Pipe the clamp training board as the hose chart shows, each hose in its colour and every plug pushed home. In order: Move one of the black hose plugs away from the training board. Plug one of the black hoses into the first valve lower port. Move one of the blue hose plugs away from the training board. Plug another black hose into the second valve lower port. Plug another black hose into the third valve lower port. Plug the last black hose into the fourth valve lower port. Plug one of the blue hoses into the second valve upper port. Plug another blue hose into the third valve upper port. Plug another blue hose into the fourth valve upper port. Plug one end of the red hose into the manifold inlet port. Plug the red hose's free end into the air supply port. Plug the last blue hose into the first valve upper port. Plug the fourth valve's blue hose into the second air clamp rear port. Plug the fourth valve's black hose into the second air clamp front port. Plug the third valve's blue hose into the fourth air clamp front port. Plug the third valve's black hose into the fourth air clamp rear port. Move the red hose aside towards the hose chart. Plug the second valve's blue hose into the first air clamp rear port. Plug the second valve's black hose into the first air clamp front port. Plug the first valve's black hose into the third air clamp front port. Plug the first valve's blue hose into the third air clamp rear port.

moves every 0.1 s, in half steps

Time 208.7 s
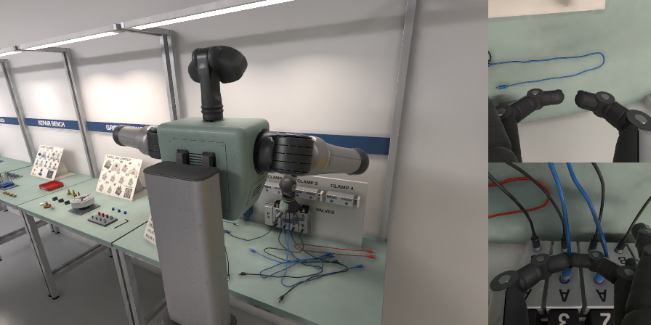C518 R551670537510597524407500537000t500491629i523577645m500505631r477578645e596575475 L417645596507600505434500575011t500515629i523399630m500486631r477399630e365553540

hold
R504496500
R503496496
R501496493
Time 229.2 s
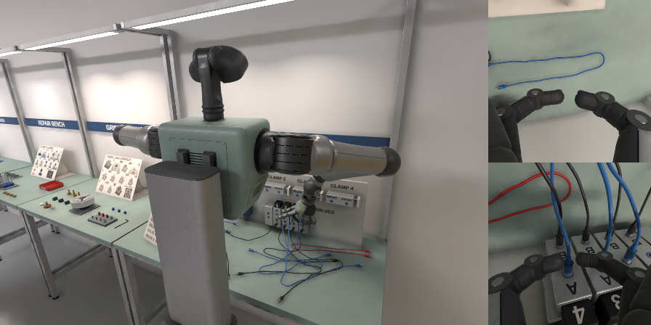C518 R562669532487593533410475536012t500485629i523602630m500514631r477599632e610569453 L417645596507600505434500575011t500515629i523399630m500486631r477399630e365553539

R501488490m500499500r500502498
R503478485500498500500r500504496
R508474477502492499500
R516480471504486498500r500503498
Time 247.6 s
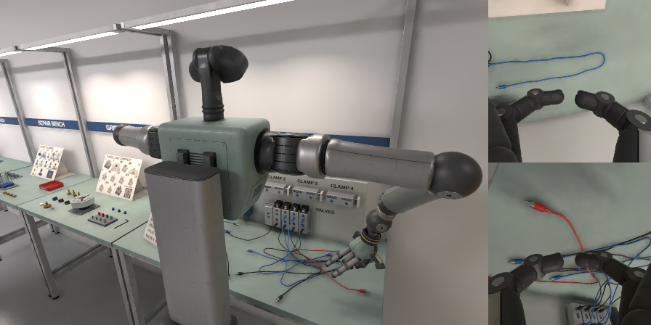C518 R594670452481596522404487475012t500484629i523603629m500513630r477603629e607553380 L417645596507600505434500575011t500515629i523399630m500486631r477399630e365553540

R500498500502536499500
R499498498500536500500
R499498498499538498500
R499498498501536497500
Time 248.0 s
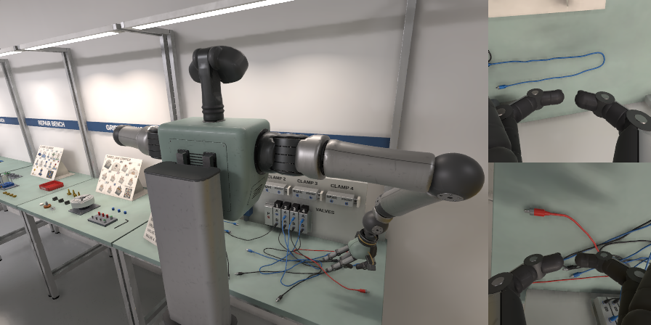C518 R594670453489596526401488503012t500484629i523603629m500513630r477603629e605553377 L417645596507600505434500575011t500515629i523399630m500486631r477399630e365553540

R500498500502536499500
R499498498500536500500e493502492
R501498497499536498500
R502496499501536497500
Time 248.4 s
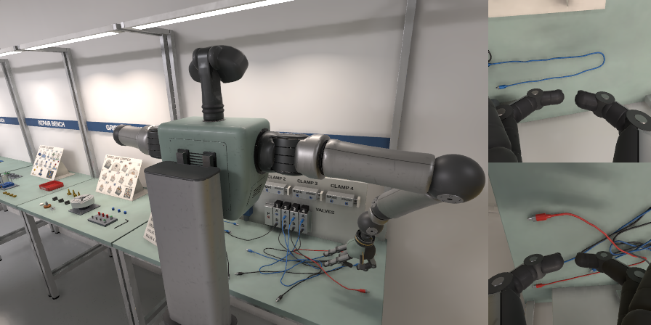C518 R595670453497596528405488530012t500484629i523603629m500513630r477603629e604553375 L417645596507600505434500575011t500515629i523399630m500486631r477399630e365553540

R501498497499536498500
R502498499499538498500
R500498500499538498500
R501498497499536498500
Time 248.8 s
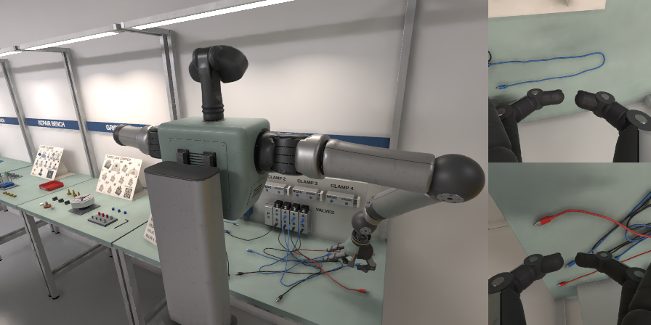C518 R595670453506596527418490556012t500484629i523603629m500513630r477603629e604553376 L417645596507600505434500575011t500515629i523399630m500486631r477399630e365553540

R503498496499536498500
R503496496499536498500
R502496499499536498500
R504496498499536498500
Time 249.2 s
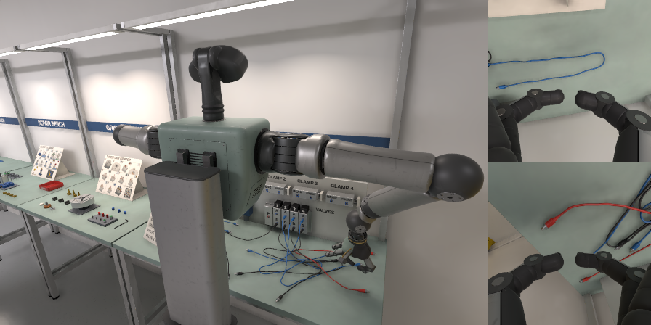C518 R596669453514596523437491577012t500484629i523603629m500513630r477603629e606553378 L417645596507600505434500575011t500515629i523399630m500486631r477399630e365553540

R504498498499536498500
R504498498499536498500
R504498498499536498500
R504498498499536498500
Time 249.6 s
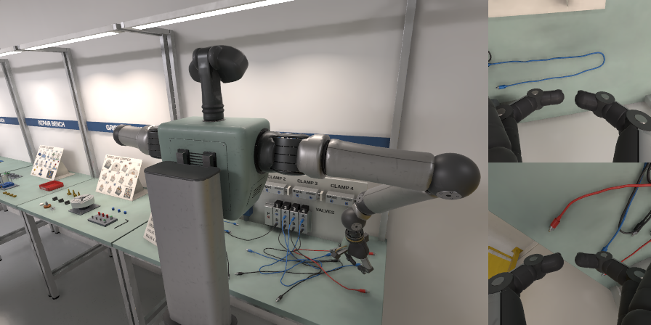C518 R597669453521596518460492591012t500484629i523603629m500513630r477603629e608554383 L417645596507600505434500575011t500515629i523399630m500486631r477399630e365553540

R503498496497536499500
R503500496497536499500
R504502498499538498500
R504506498499538498500
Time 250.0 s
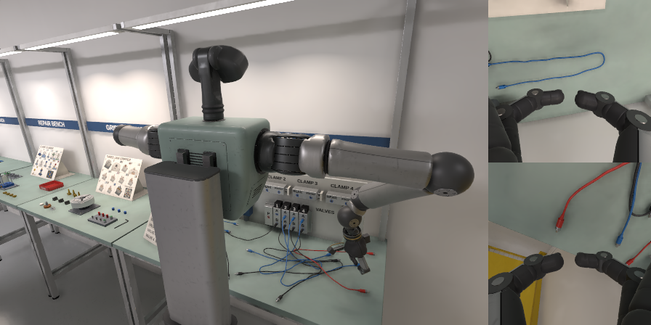C518 R598669452525596510487493599012t500484629i523603629m500513630r477603629e612556391 L417645596507600505434500575011t500515629i523399630m500486631r477399630e365553540

R504508498498536501500
R504512495498536501500
R504522495497536499500
R503536496497532499500
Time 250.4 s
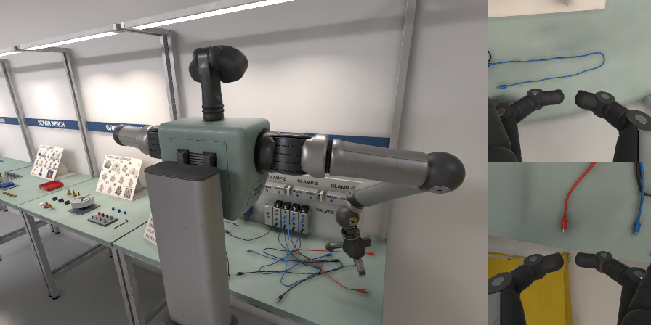C518 R599673452527596501515495599012t500484629i523603629m500513630r477603629e615559400 L417645596507600505434500575011t500515629i523399630m500486631r477399630e365553540

R501552497500522500500
R499560498500512500500
R499552498e505520534
R498534496e503510523
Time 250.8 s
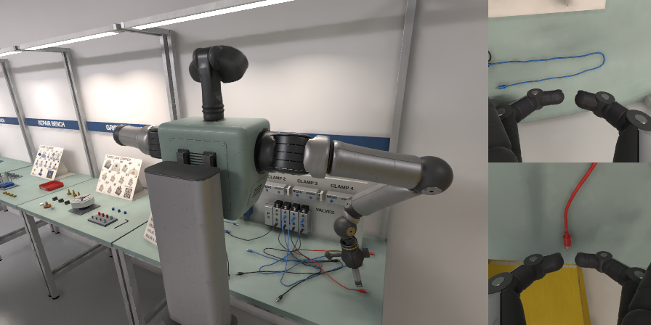C518 R599684452527596498526495597012t500484629i523603629m500513630r477603629e616564409 L417645596507600505434500575011t500515629i523399630m500486631r477399630e365553540

R499516498
hold
hold
R503510496501502502500
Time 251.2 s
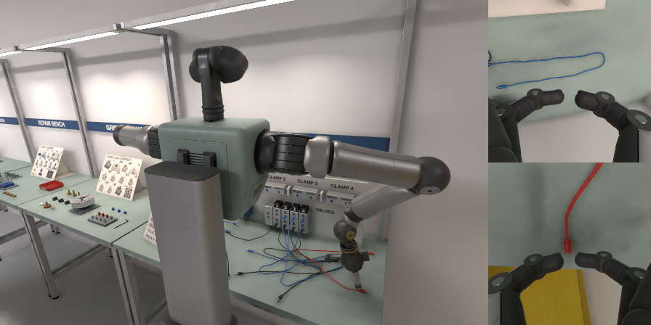C518 R599687452527596498526495597012t500484629i523603629m500513630r477603629e616565410 L417645596507600505434500575011t500515629i523399630m500486631r477399630e365553540

R505522497
R506530499500502500500
R506534499500504500500
R502530499
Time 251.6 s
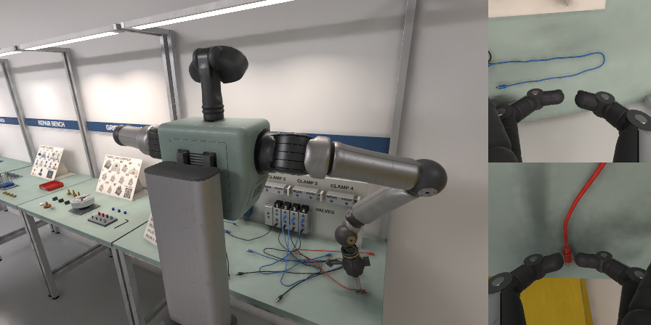C518 R601693452526596497528495596012t500484629i523603629m500513630r477603629e616568413 L417645596507600505434500575011t500515629i523399630m500486631r477399630e365553540

R499522498
R498516496e496514502
R499512498e496514497
R500508500t500500501e497510499
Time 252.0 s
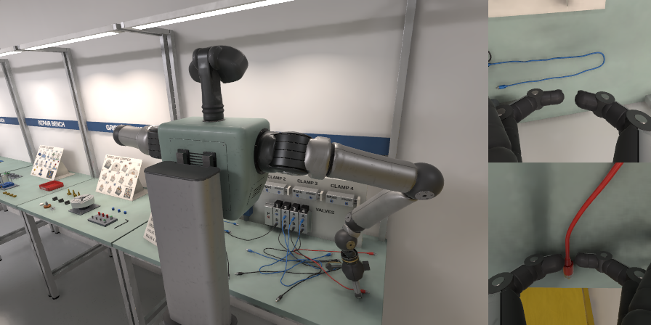C518 R601697451526596497528496596011t500485627i523603629m500513630r477603629e615570413 L417645596507600505434500575011t500515629i523399630m500486631r477399630e365553540

R500506500m500499501
Rt500503502m500496501
hold
Rm500496501
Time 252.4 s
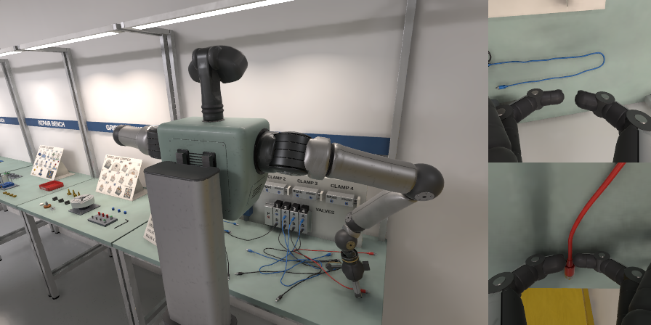C518 R601697451526597497528495596005t500487627i523603629m500510630r477603629e615571413 L417645596507600505434500575011t500515629i523399630m500486631r477399630e365553540

Rt500503502m500496501
Rm500496501
Rt500503502m500496501
Rm500495500
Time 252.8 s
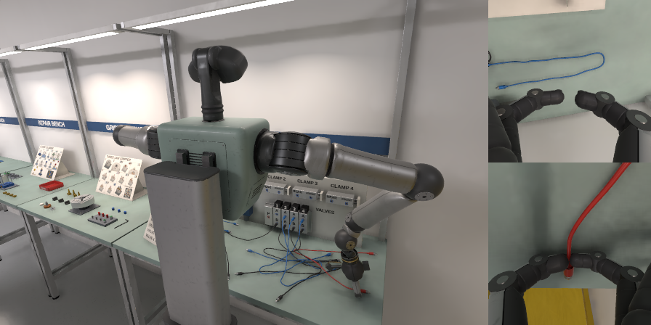C518 R600696452526597497528495596000t500490628i523603629m500507630r477603629e615571413 L417645596507600505434500575011t500515629i523399630m500486631r477399630e365553540

Rt500503501m500495500
Rt500501500m500496498r500499501
Rt500506497i500497503m500489493r500495504
Rt500510494i500494505m500482488r500494505
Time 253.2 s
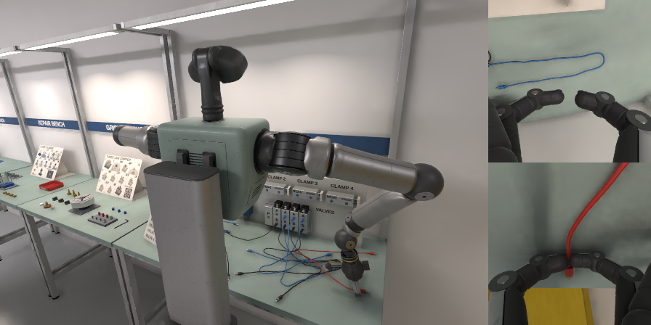C518 R600696452526597497528495596000t500490628i523603629m500507630r477601630e615571413 L417645596507600505434500575011t500515629i523399630m500486631r477399630e365553540

Rt500511493i500492506m500481487r500494505
Rr500494505
Ri500494505r500494505
Ri500494505r500493505
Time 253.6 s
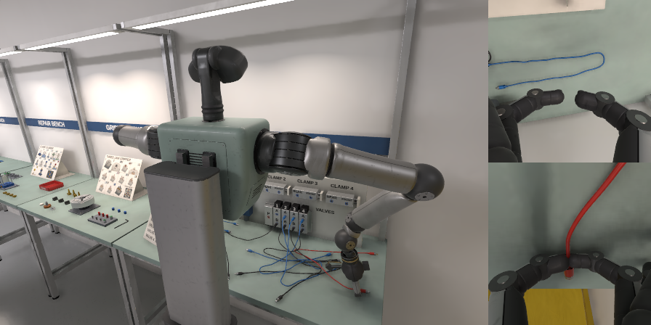C518 R600697452526597498528495596000t500491627i523601631m500505629r477594636e615571413 L417645596507600505434500575011t500515629i523399630m500486631r477399630e365553540

Rr500493504
R501504497r500496503
R501492497r500495503
R501478497i500494505r500495503
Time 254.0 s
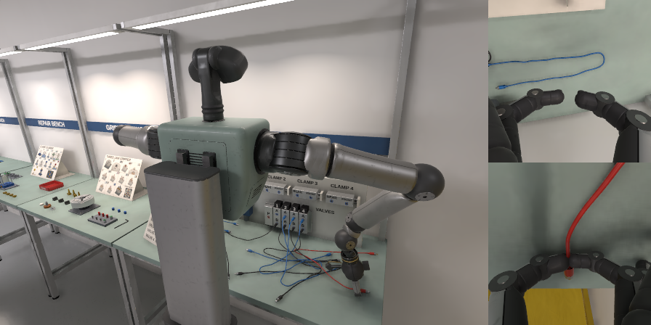C518 R600696452526597498528494596000t500491627i523600631m500505630r477589640e615570412 L417645596507600505434500575011t500515629i523399630m500486631r477399630e365553540

R498458501499498498500i500494505r500498501
R493442508499494498500t500510494i500493505m500484489r500498501
R487426518500486500500t500508495i500493505m500486491r500498501
R479414528498480501500t500509495i500494504m500484490
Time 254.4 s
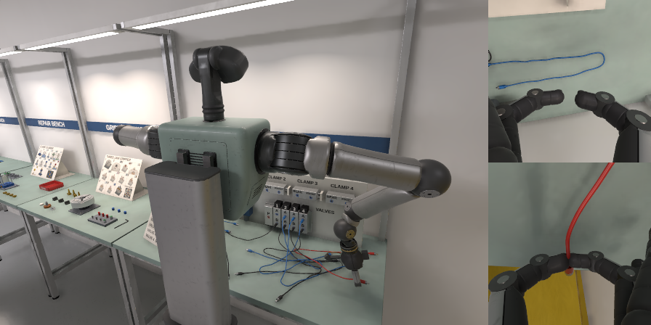C518 R599684454526596499523495597000t500491628i523591639m500505630r477584643e616565408 L417645596507600505434500575011t500515629i523399630m500486631r477399630e365553539

R474408532497478499500t500511494i500495503m500483488r500498501
R473410535497476499500t500511493m500482487e509474525
R471412539498476501500t500512493i500497502r500498501
R466416541498476501500i500497502
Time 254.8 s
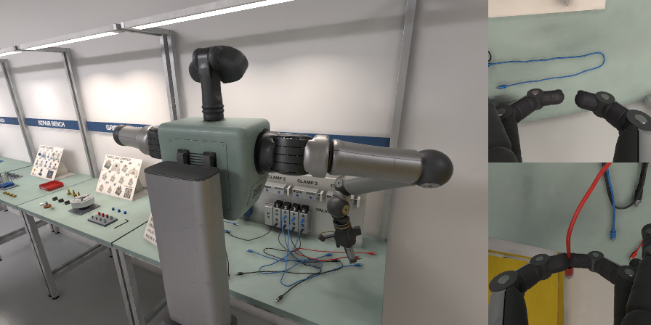C518 R593664462526597503505496600000t500491628i523586642m500505630r477582644e617560411 L417645596507600505434500575011t500515629i523399630m500486631r477399630e365553540

R461420546499474498500m500481487e510468569
R457426551499474498500i500499500e507446596
R448436555497474499500i500501499e499434619
R441446559497476499500i500500499m500481486r500499500e486428630
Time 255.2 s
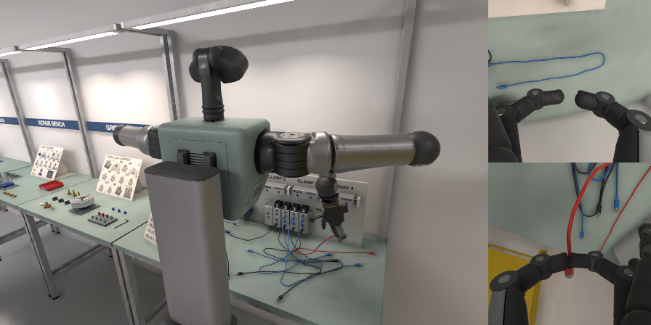C518 R583648473525597508485496599000t500491629i523584643m500505630r477581644e618549430 L417645596506600505434500575011t500515629i523399630m500486631r477399630e365553540

R438456561497478499500t500511493i500497501m500483488e472424633
R431464562498478501500t500507496i500496502m500488493r500498500e453424635
R427476562500478500500t500506497i500494503m500491495r500497501e441438630
R426484565500480500500e440464612
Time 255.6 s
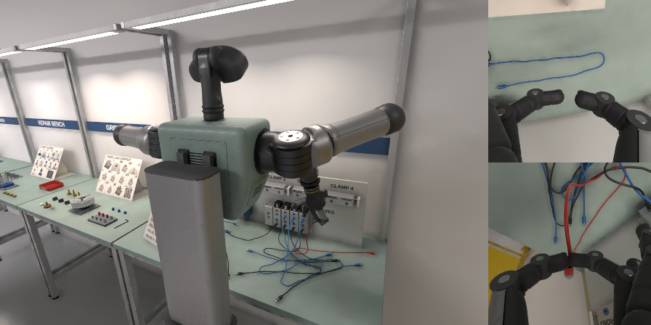C518 R568640488524596511469497595000t500491629i523580644m500505631r477579645e608534459 L417645596507600505434500575011t500515629i523399630m500486631r477399630e365553540

R424492566498482501500i500497501e438482600
R424494566498482501500m500490493e428472594
R425498568501482502500e423476585
R427502567501482502500e427494571
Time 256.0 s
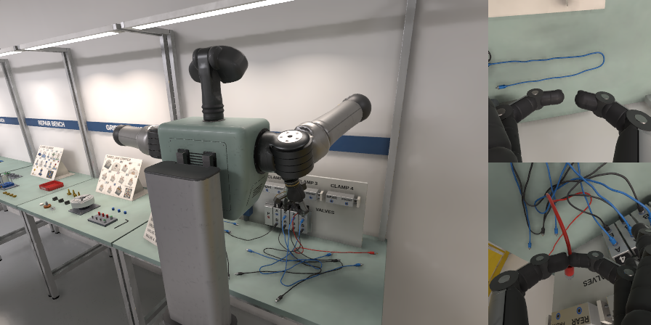C518 R552639504523596513456498590000t500490629i523577645m500505631r477577645e592528480 L417645596507600505434500575011t500515629i523399630m500486631r477399630e365553539

R428508564500482500500
R428512564500480500500
R432520564500478500500
R440532562500476500500
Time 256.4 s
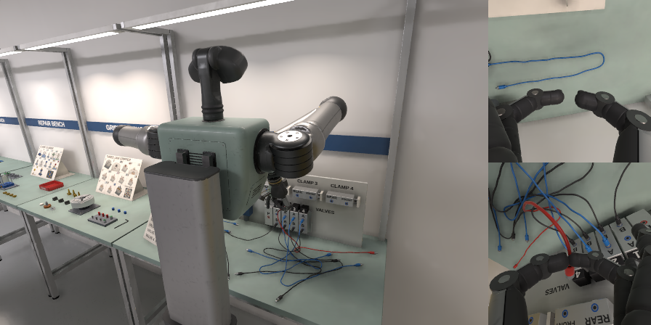C518 R537641517521597515445499583000t500490629i523577645m500505631r477577645e578531493 L417645596507600505434500575011t500515629i523399630m500486631r477399630e365553539

R457552555501472497500t500507496m500489493
R471568548501470497500t500509495m500487491
R476572547503470501500t500510494m500485490
R473568551502470504500t500511493m500483488
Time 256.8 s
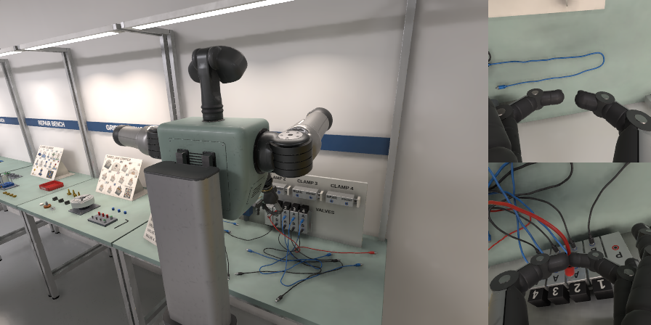C518 R527656531519596519426501568000t500491629i523577645m500505631r477577645e570542500 L417645596507600505434500575011t500515629i523399630m500486631r477399630e365553539

R467564552502470504500t500512492m500481487
R461562553501470502500t500513491m500480485
R464554547500474500500
R473546538500480500500
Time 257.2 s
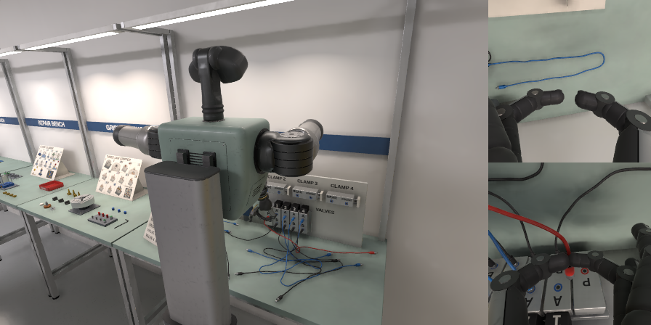C518 R520670543513597522413500550000t500491629i523577645m500505631r477577645e562553504 L417645596507600505434500575011t500515629i523399630m500486631r477399630e365553539

R488536529501488502500e486534503
R503526519e498540496
R509512509502498499500t500512492m500482487e504526495
Rt500508495i500499500m500487492r500499500
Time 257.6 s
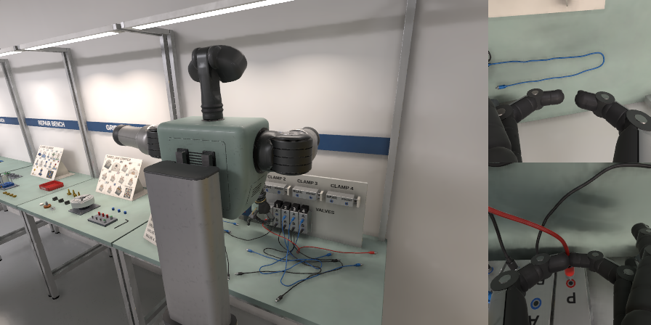C518 R519676549512597523411500545000t500491629i523577645m500505631r477577645e560560504 L417645596507600505434500575011t500515629i523399630m500486631r477399630e365553539

Rt500506496m500489493
R499498498
Ri500501500r500501500
R502500499
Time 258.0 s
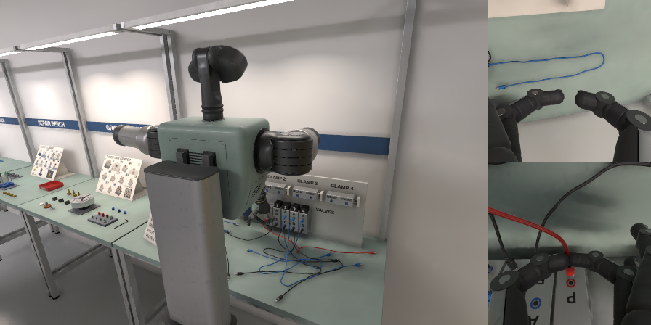C518 R519676549512597523411500545000t500491630i523576645m500505632r477576645e560560504 L417645596507600505434500575011t500515629i523399630m500486631r477399630e365553539

R505498504
R507500510
R508500511
R507500510
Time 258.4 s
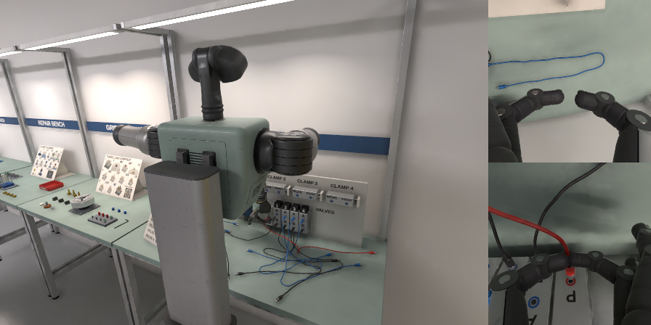C518 R520676551512597523411500545000t500491630i523577645m500505632r477577645e560560504 L417645596507600505434500575011t500515629i523399630m500486631r477399630e365553539

R507502510
R507504510
R507502510
R508498511t500507496
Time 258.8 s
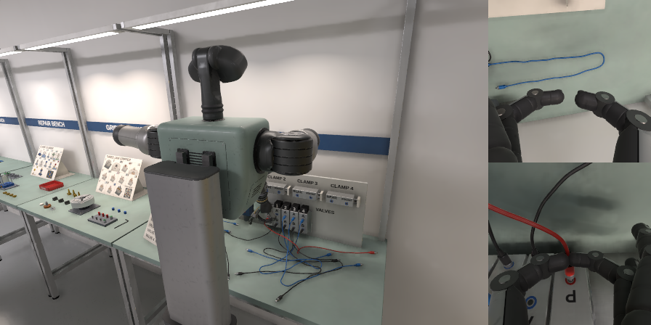C518 R521677553512597523411500545000t500491630i523577645m500505632r477577645e560561504 L417645596507600505434500575011t500515629i523399630m500486631r477399630e365553539

Rt500508495m500487491
Rt500510494m500485490
Rt500511493m500483488
Rt500512492m500481486
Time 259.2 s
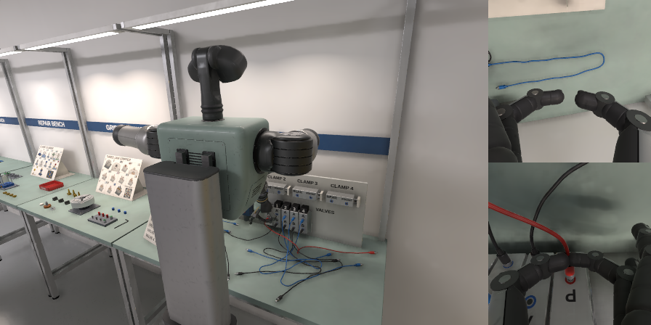C518 R521677554512597523410500545000t500491630i523577645m500505632r477577645e560561504 L417645596507600505434500575011t500515629i523399630m500486631r477399630e365553540

Rt500513491m500480485
hold
R506494506
R504490507m500480485
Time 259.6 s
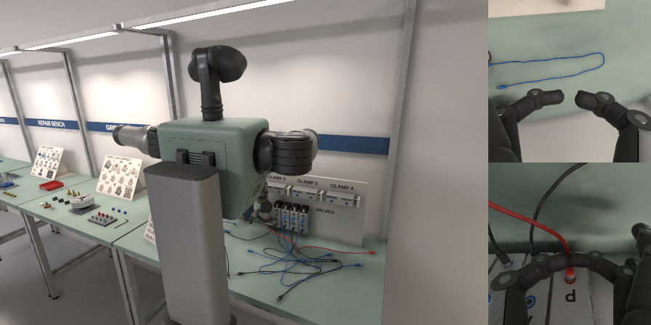C518 R521677554512597523410500545000t500491630i523577645m500505631r477577645e560561504 L417645596507600505434500575011t500515629i523399630m500486631r477399630e365553540

R505490509
R506492511
R511494517
R516494521
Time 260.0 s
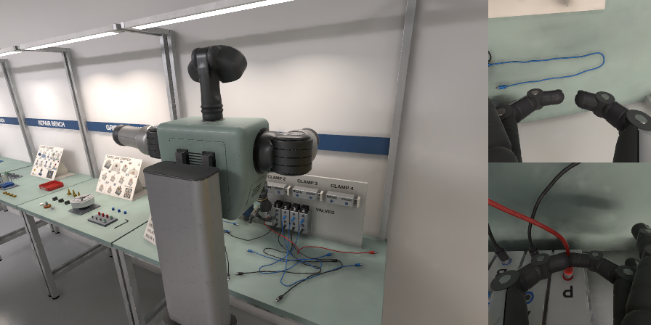C518 R521676555512597522410500544000t500491630i523577645m500505631r477577645e559561504 L416645596507600505434500575011t500515629i523399630m500486631r477399630e365553540

R521494525502502499500
R522496529
R517496527
R518496529
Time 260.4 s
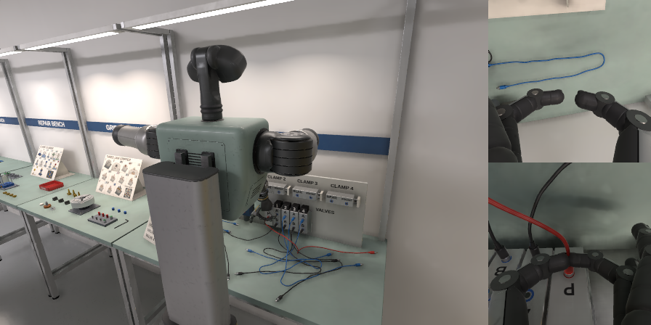C518 R522676555511597522411501545000t500491629i523577645m500505631r477577645e559561504 L416645595507600506434500575011t500515629i523399630m500486631r477399630e365553540

hold
hold
hold
hold
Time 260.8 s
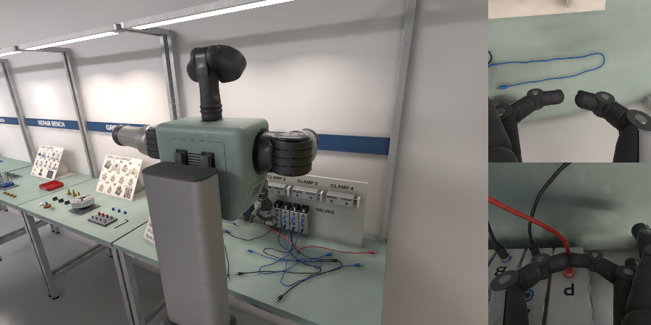C518 R522676555512597522411501545000t500491629i523577645m500505631r477577645e559561504 L416645595507600506434500575011t500515629i523399630m500486631r477399630e366553540

hold
hold
hold
hold
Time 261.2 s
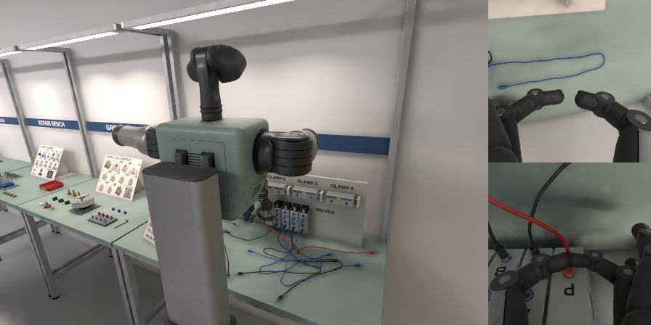C518 R522676555512597522411501545000t500491629i523577645m500505631r477577645e559561504 L416645595507600506434500575011t500515629i523399630m500486631r477399630e366553540

hold
hold
hold
hold
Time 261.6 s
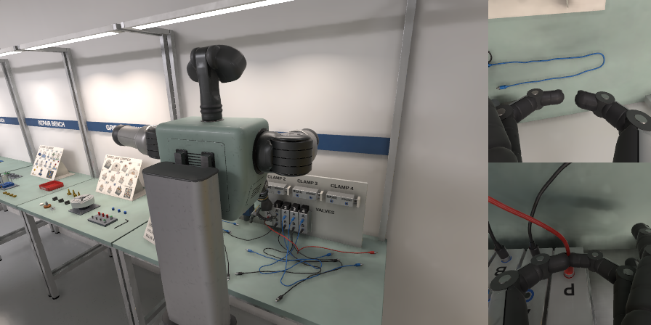C518 R522676555512597522411501545000t500491629i523577645m500505631r477577645e559561504 L416645595507600506434500575011t500515629i523399630m500486631r477399630e366553540

hold
R517496527 L504498503
R510496510 L504490503
R503494494i500501500e503490501 L502476504
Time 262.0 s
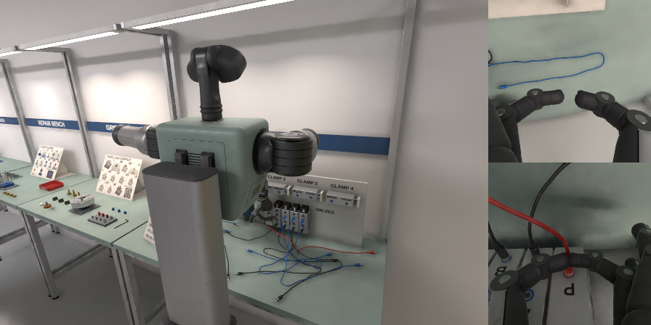C518 R522676555512597523411500545000t500491629i523577645m500505631r477577645e560561504 L416644595507600506434500575011t500515629i523399630m500486631r477399630e365553540

R500496491t500508494i500507497m500487490r500507497 L504460503501500502500
R501494493t500500497i500514492m500499496r500514492 L504448498
R499484489t500494500i500518488m500508500r500519488 L502438495
R498474483t500494500i500514491m500508500r500517489 L503436494
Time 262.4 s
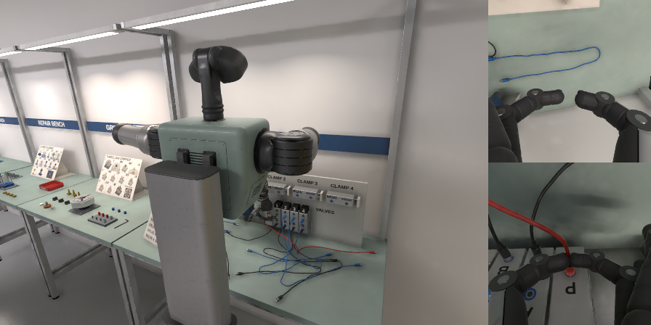C518 R522675555512597523411500545000t500490628i523589639m500507630r477589639e560559504 L417634597506600506434499575011t500515629i523399630m500486631r477399630e364551539

R503466471498498501500t500494501i500511492m500508501r500512492e501492502 L505448497e507478508
R513462461496496502500t500497500i500508494m500504500r500507494e527470492 L505464502e507474508
R529458445493494504500t500499500m500501500 L504478503499500498500
R543462429489492501500r500503497
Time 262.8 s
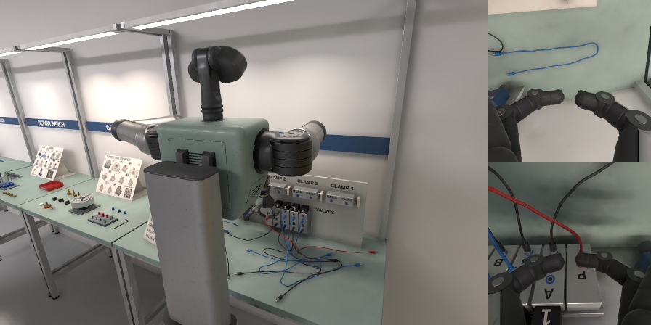C518 R523668548511597522410500543011t500485629i523601630m500514631r477600631e568552501 L417626597506600506434500575011t500515629i523399630m500486631r477399630e365547539

R548464421488490502500
R549466419488490502500r500504496
R552466419488490502500r500504496e559460459
R555468420488490502500
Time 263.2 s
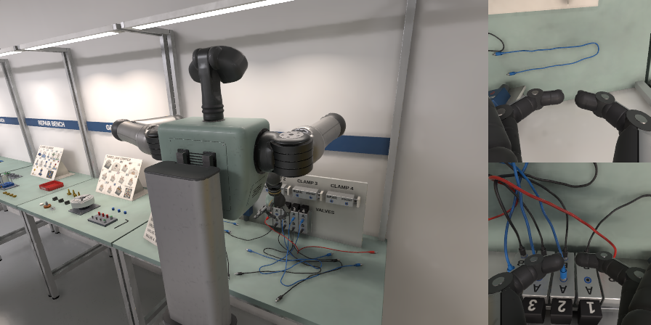C518 R535660529508599513407502536011t500485629i523603629m500514631r477600632e582544493 L417626597507600506434500575011t500515629i523399630m500486631r477399630e365547539

R556470422489490501500
R558470423489490501500
R559472425492490502500
R560472426497490504500e572492415
